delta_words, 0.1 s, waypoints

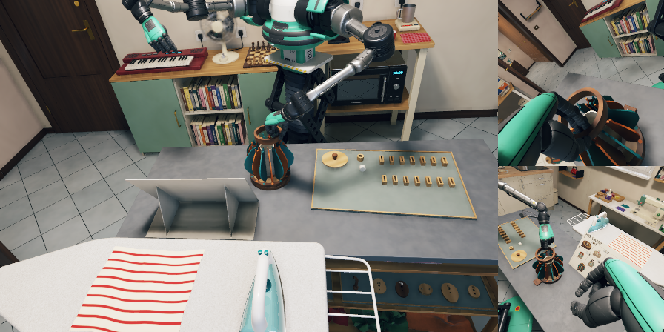R -345 447 1283, 38 90 22, 28 12 -95, 0, tips 16 35 124, 16 58 125, 6 43 74, -10 40 66, -21 39 59. L 13 753 1078, -7 99 7, 79 10 -61, 4, tips 15 -35 124, 24 -53 126, 7 -54 125, -10 -43 56, -22 -42 51. Base. Camera 1764, -8 63 77, 99 13 0

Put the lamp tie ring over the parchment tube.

R left 1 close 1t500500500i500500500m500500500r500500500l500500500 L left 8 down 8 near 4 tipaway 0 close 4t503484495i497510496m499508496r500500499l500500500 B500500500
